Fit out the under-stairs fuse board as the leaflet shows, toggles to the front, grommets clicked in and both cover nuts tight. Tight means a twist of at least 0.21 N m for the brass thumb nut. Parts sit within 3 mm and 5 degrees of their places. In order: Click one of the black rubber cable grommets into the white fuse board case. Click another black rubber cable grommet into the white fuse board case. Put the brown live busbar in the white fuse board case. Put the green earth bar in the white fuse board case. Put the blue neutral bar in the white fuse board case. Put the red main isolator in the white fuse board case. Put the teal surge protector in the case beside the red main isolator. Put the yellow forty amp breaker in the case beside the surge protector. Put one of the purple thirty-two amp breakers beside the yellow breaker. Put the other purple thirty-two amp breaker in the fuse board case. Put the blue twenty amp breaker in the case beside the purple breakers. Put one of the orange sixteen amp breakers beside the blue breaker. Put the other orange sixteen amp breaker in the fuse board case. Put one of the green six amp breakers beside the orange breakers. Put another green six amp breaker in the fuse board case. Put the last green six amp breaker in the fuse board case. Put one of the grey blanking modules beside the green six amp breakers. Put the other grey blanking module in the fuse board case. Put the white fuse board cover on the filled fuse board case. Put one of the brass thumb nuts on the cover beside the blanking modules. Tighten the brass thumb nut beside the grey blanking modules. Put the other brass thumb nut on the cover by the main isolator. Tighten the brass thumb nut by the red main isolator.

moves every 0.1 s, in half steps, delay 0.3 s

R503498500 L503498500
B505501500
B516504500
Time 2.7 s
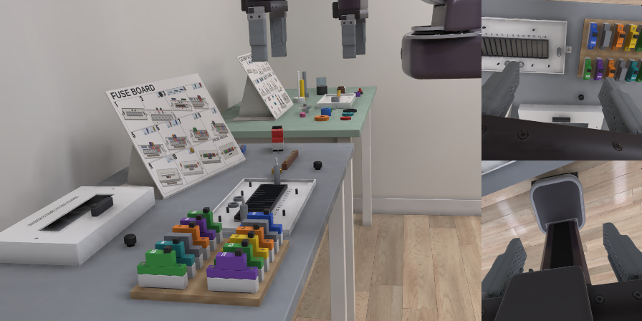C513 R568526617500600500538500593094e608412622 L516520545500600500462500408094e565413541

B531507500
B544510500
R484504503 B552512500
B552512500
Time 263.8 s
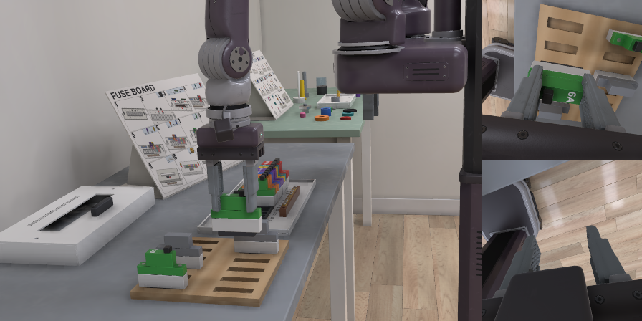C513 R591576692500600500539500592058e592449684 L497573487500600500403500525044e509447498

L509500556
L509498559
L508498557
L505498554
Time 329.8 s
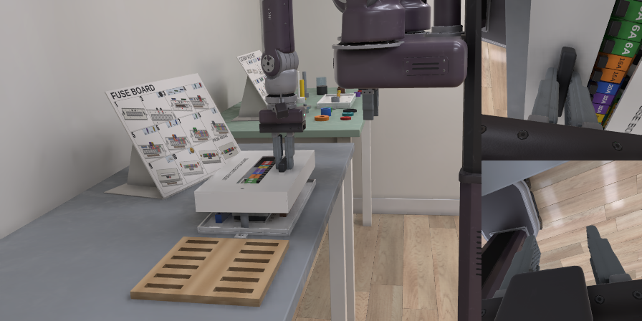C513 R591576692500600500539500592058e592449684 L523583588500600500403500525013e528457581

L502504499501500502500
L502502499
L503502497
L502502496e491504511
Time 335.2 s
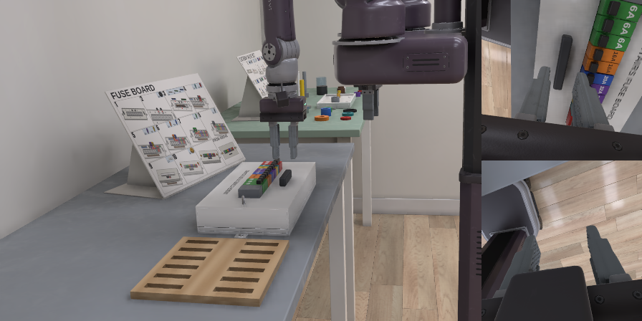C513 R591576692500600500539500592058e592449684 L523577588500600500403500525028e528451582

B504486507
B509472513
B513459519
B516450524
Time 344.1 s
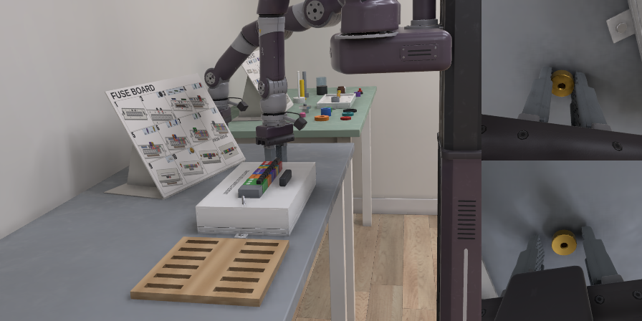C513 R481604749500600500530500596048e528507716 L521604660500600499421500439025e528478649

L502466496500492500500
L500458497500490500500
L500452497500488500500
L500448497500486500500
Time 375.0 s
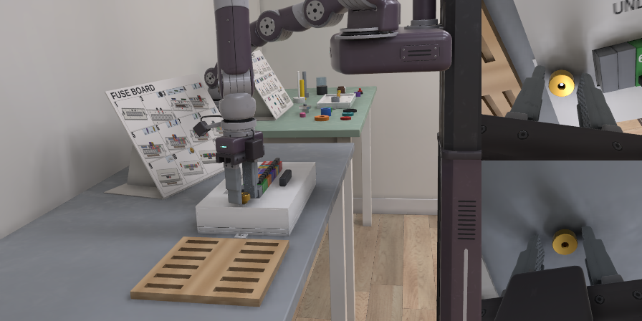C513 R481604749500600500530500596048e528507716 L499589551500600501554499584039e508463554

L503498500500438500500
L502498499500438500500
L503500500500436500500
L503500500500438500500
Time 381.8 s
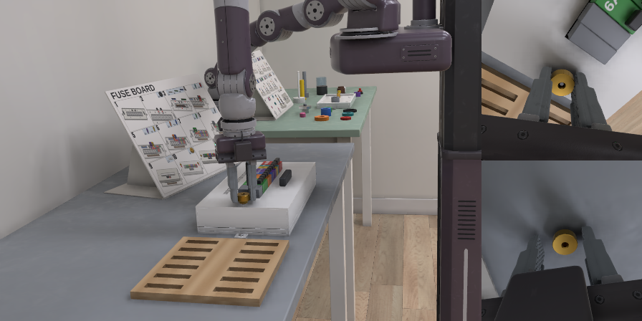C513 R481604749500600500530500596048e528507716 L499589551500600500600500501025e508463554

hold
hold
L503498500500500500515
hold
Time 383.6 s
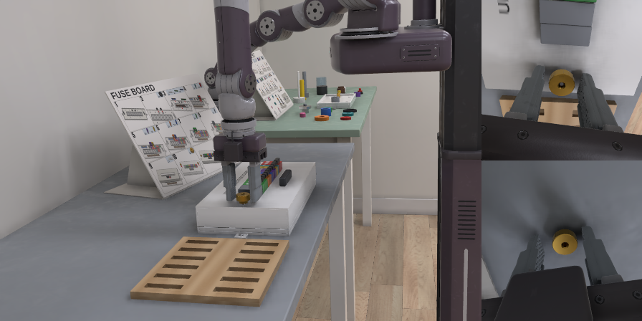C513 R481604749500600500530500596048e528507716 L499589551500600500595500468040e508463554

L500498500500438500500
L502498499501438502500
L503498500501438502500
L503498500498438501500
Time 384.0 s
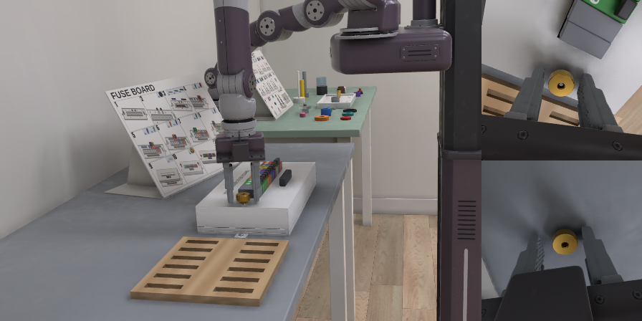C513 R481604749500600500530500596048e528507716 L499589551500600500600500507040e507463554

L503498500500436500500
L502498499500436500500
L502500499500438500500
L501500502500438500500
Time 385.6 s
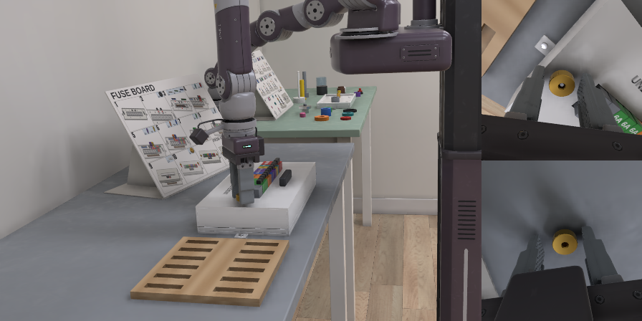C513 R481604749500600500530500596048e528507716 L499589551500600500459500591040e508463554

L503498500500438500500
L503500500500438500500
L504500499500446500500
L503498497500472500500
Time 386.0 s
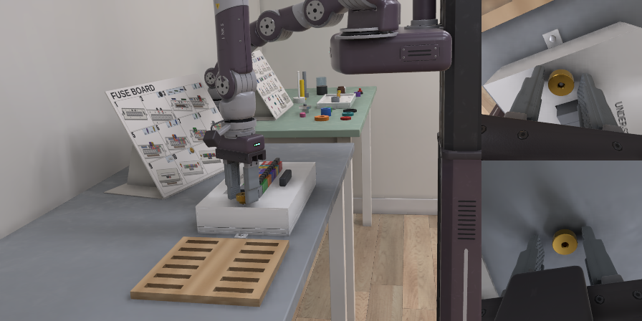C513 R481604749500600500530500596048e528507716 L499589551500600500426500567040e508463554

L502498499500492500500
hold
hold
hold
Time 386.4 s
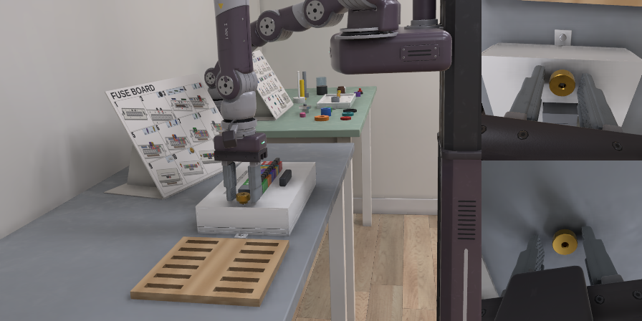C513 R481604749500600500530500596048e528507716 L499589551500600500407500537040e508463554

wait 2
L503498500500500500494
hold
L503498500500500500494
hold
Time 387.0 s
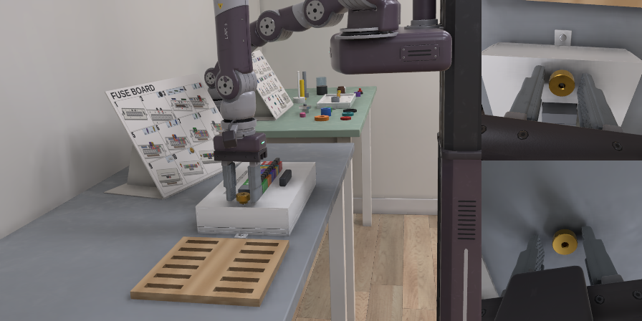C513 R481604749500600500530500596048e528507716 L499589551500600500407500537040e508463554

L503500500498500501494
hold
L503500500500500500494
hold
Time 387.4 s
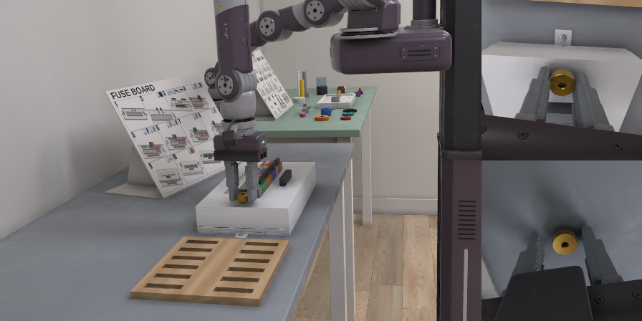C513 R481604749500600500530500596048e528507716 L499589551500600500407500537025e508463554

hold
hold
L503498500
hold
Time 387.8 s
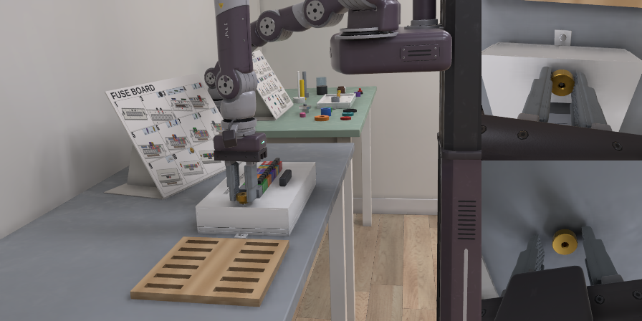C513 R481604749500600500530500596048e528507716 L499589551500600500407500537025e508463554

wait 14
L503498500500512500500
L503498500500544500500
L503498500500570500500
L503498500500580500500
L503498500500582500500
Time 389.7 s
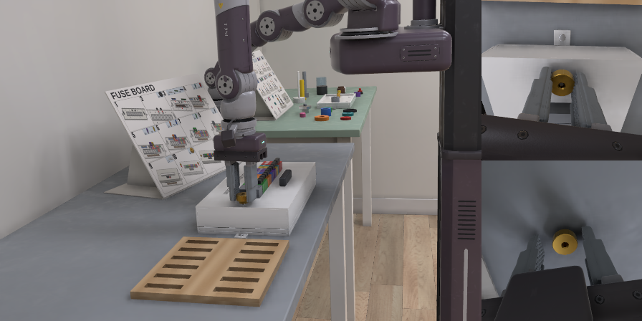C513 R481604749500600500530500596048e528507716 L499589551500600500413500550025e508463554

L503498500500580500500
L503498500500580500500
L503498500500580500500
L503498500500580500500
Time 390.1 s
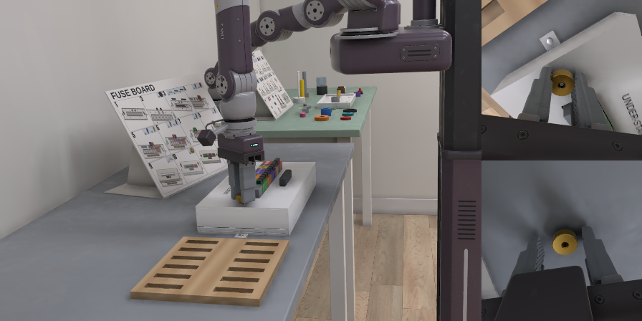C513 R481604749500600500530500596048e528507716 L499589551500600500456500590025e508463554

L503498500500582500500
L503498500500582500500
L503498500500582500500
L503498500500580500500
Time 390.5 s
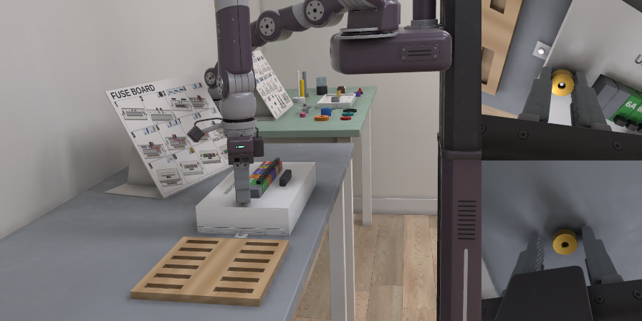C513 R481604749500600500530500596048e528507716 L499589551500600500514500599025e508463554

L503498500500580500500
L503498500500580500500
L503498500500580500500
L503498500500582500500
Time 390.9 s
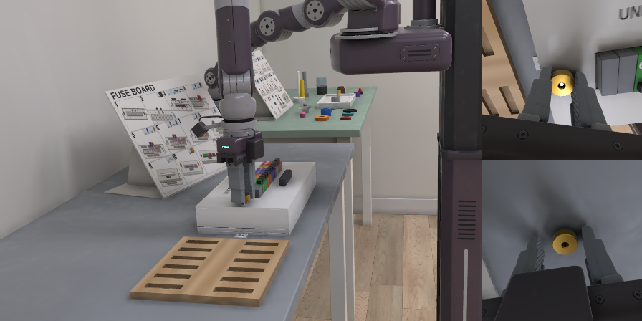C513 R481604749500600500530500596048e528507716 L499589551500600500562500578025e508463554

L503498500500580500500
L503498500500580500500
L503498500500580500500
L503498500500580500500
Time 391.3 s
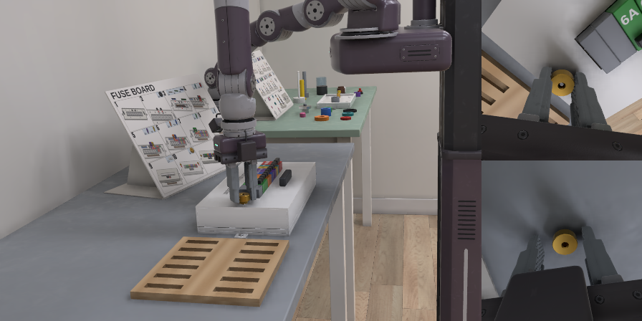C513 R481604749500600500530500596048e528507716 L499589551500600500595500530025e508463554

L503498500500568500500
L503498500500538500500
hold
hold
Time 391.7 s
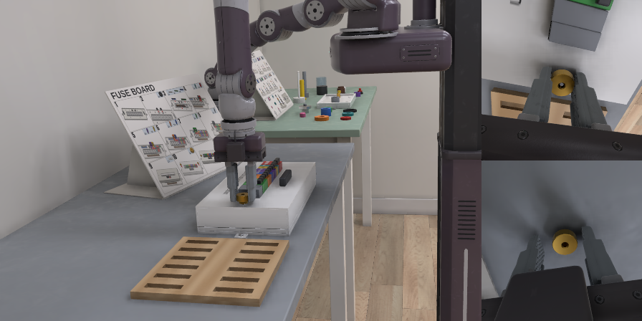C513 R481604749500600500530500596048e528507716 L499589551500600500596500472025e508463554

L503498500500500500515
hold
hold
hold
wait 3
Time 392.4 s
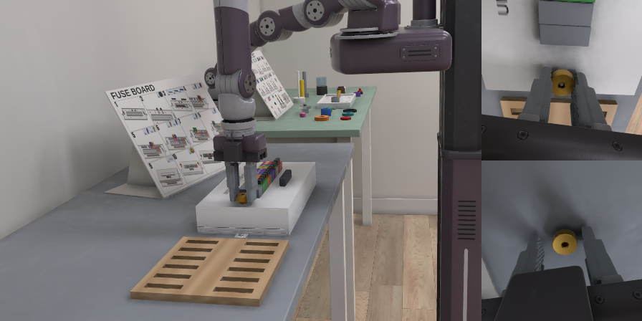C513 R481604749500600500530500596048e528507716 L499589551500600500593500462025e508463554

L503500500
hold
hold
hold
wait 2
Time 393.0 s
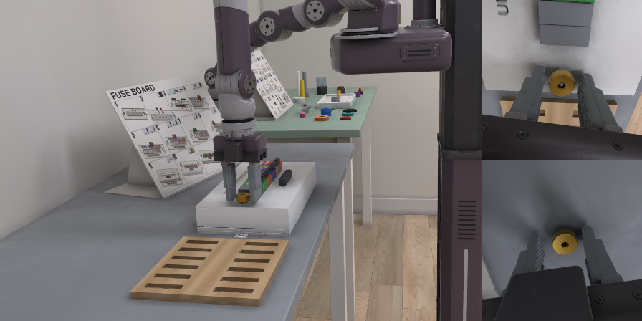C513 R481604749500600500530500596048e528507716 L499589551500600500593500462040e507463554

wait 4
L503498500500490500500
L503498500500466500500
L503498500500446500500
L503500500500438500500
L503500500500436500500
L503498500500436500500
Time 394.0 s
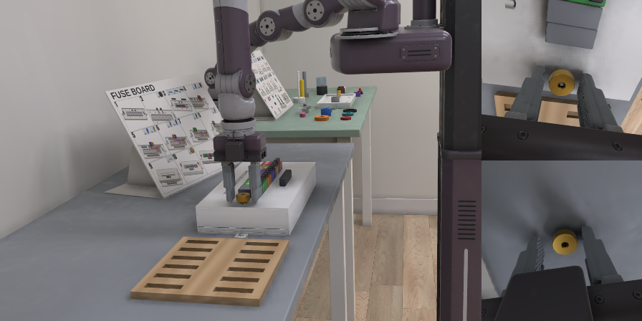C513 R481604749500600500530500596048e528507716 L499589551500600500597500477040e507463554

L503498500501436502500
L500498500501438502500
L500498500500438500500
L503500500500438500500
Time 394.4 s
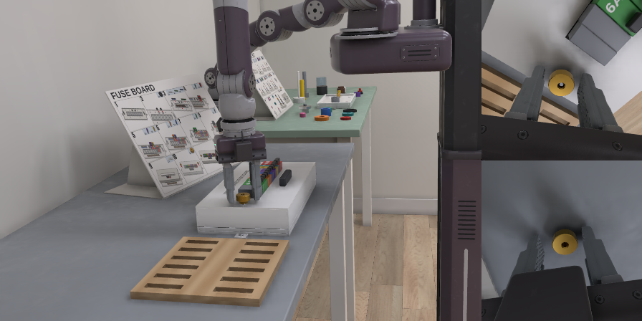C513 R481604749500600500530500596048e528507716 L499589551500600501596500530040e508463554

L503500500500438500500
L502498499500438500500
L503498500500436500500
L503498500500436500500
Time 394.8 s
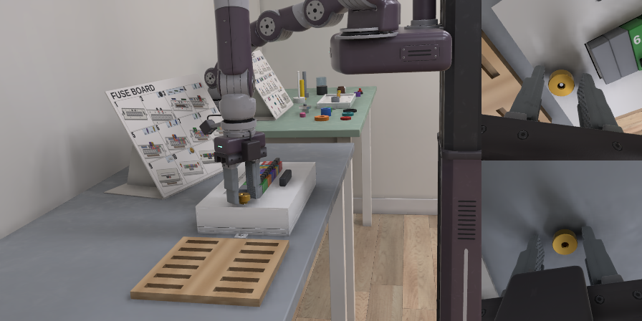C513 R481604749500600500530500596048e528507716 L499589551500600501576500565040e508463554

L503498500500438500500
L503500500500438500500
L500500500500438500500
L500498500500438500500
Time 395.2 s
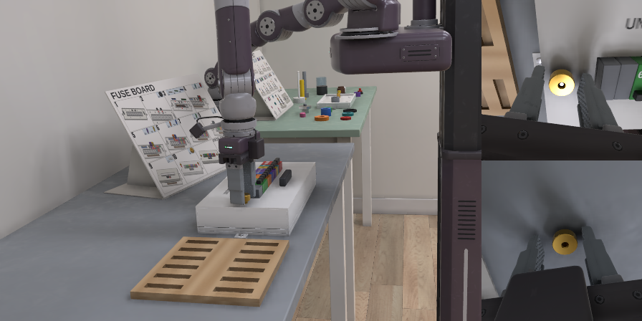C513 R481604749500600500530500596048e528507716 L499589551500600501539499592040e508463554

L503498500500438500500
L503498500500438500500
L503498500500438500500
L503498500500438500500
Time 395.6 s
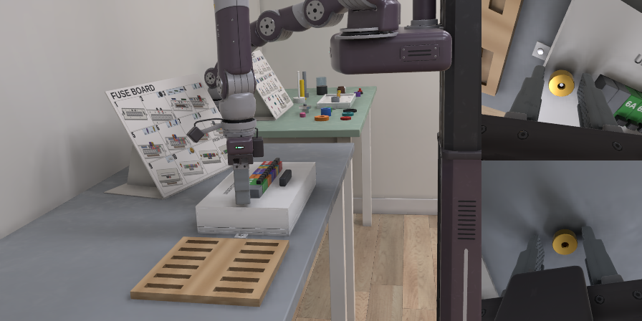C513 R481604749500600500530500596048e528507716 L499589551500600501493499600040e508463554

L502500499500438500500
L502500499500438500500
L503498500500436500500
L503498500500438500500
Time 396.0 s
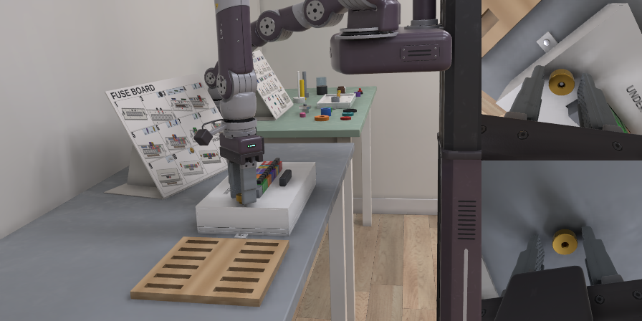C513 R481604749500600500530500596048e528507716 L499589551499600501445499583040e508463554

L503498500500438500500
L503498500500448500500
L500498500500470500500
hold
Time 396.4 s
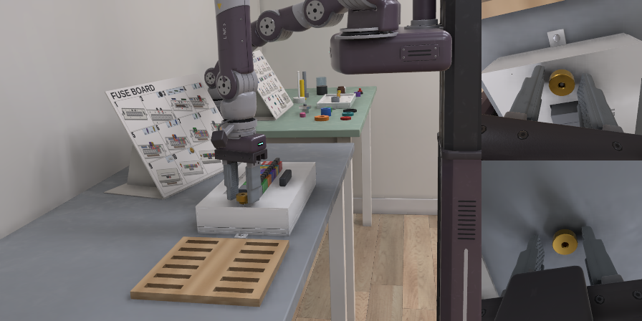C513 R481604749500600500530500596048e528507716 L499589551499600500416499554040e508463554

L503500500
hold
hold
hold
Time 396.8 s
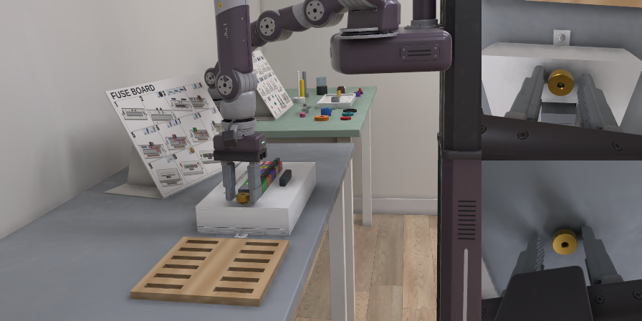C513 R481604749500600500530500596048e528507716 L499589551499600500407499537040e508463554

hold
L503498500500500500494
hold
L502498499500500500494
hold
L503500500500500500494
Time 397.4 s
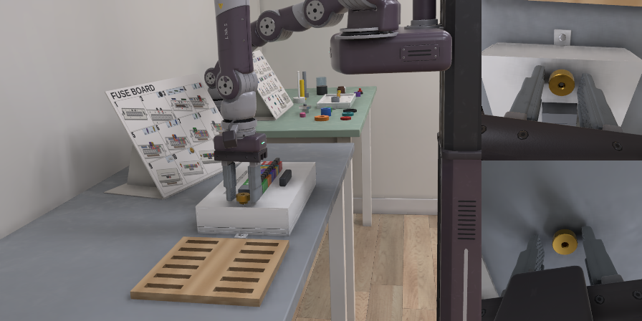C513 R481604749500600500530500596048e528507716 L499589551499600500407499538035e508463554

hold
L503500500498500501494
hold
L503500500500500500500
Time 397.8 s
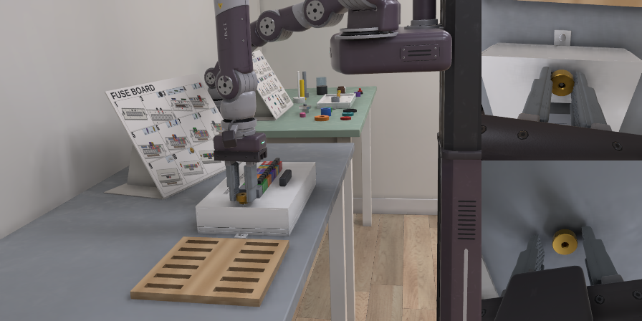C513 R481604749500600500530500596048e528507716 L499589551500600500407500538025e508463554

L503498500
hold
hold
hold
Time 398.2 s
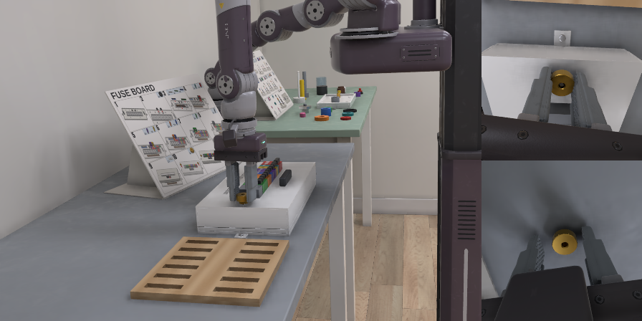C513 R481604749500600500530500596048e528507716 L499589551499600500407500538025e508463554

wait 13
L503498500500512500500
L503498500500542500500
L501498502500570500500
L501498502500580500500
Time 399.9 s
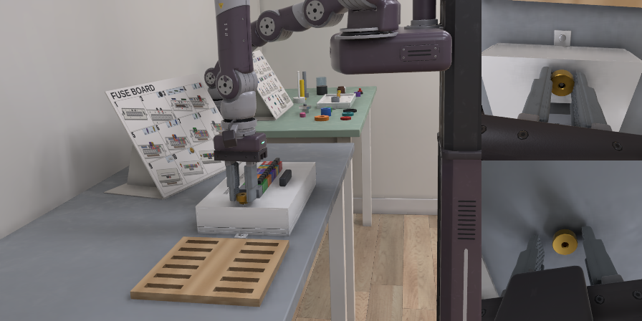C513 R481604749500600500530500596048e528507716 L499589551499600500408500538025e508463554

L501498502500582500500
L503498500500582500500
L503498500500582500500
L503498500500580500500
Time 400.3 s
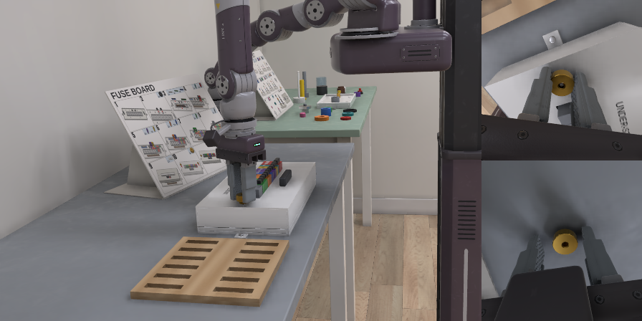C513 R481604749500600500530500596048e528507716 L499589551499600500443500582025e508463554

L503498500500580500500
L503498500500580500500
L503498500500580500500
L503498500500582500500
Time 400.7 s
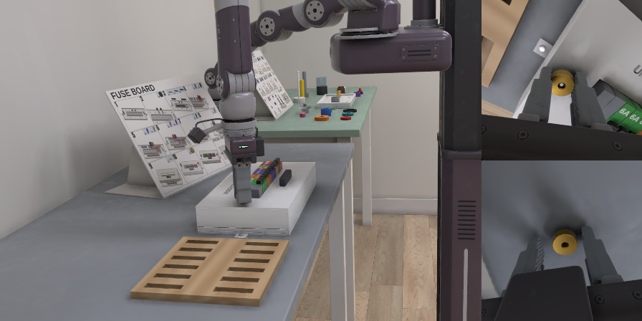C513 R481604749500600500530500596048e528507716 L499589551500600500500500600025e508463554

L503498500500580500500
L503498500500580500500
L503498500500580500500
L503498500500580500500
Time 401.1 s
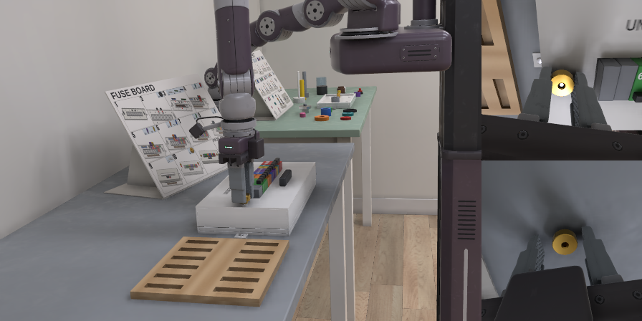C513 R481604749500600500530500596048e528507716 L499589551500600500550500587025e508463554

L503498500500582500500
L503498500500582500500
L503498500500580500500
L503498500500578500500
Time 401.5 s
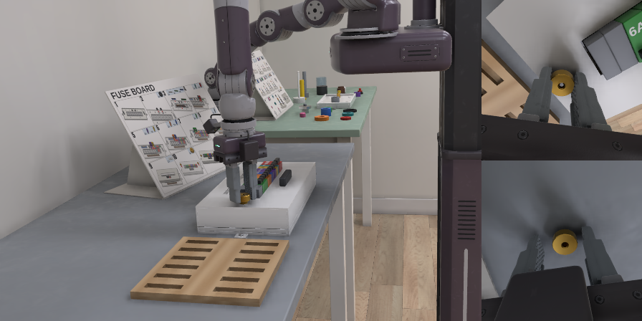C513 R481604749500600500530500596048e528507716 L499589551500600500590500544025e508463554

L503498500500580500500
L503498500500570500500
L503498500500538500500
hold
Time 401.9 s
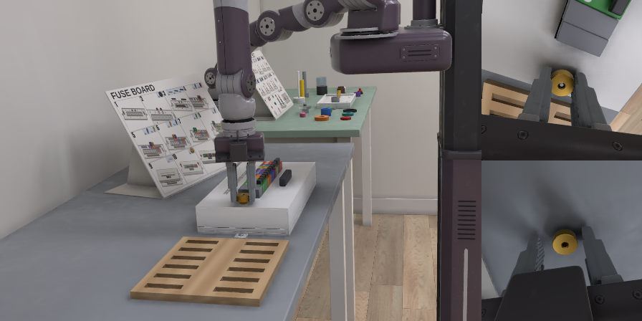C513 R481604749500600500530500596048e528507716 L499589551500600500598500479025e507463554

L503498500500500500500
hold
L503498500500500500515
hold
hold
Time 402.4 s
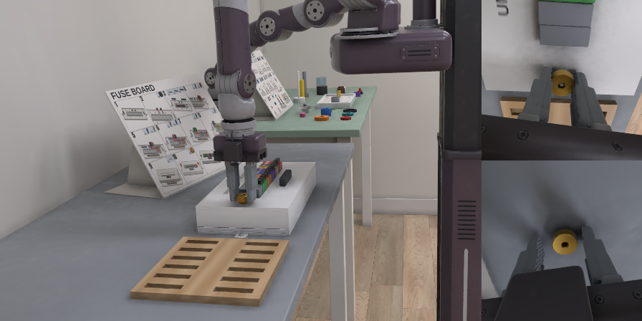C513 R481604749500600500530500596048e528507716 L499589551500600500593500462025e507463554

hold
L503500500
hold
hold
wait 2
